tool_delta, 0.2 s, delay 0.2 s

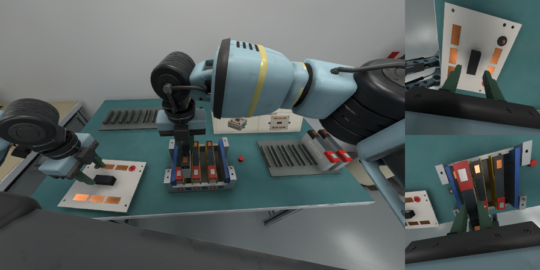R -49 320 245, 0 100 0, 100 0 6, 22. L -330 385 194, 0 100 -1, 7 1 100, 46. Base. Head 9 48. Camera 480, 0 74 67, 100 0 0

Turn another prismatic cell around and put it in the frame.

R500500508500500500478 L500499500 B500500500
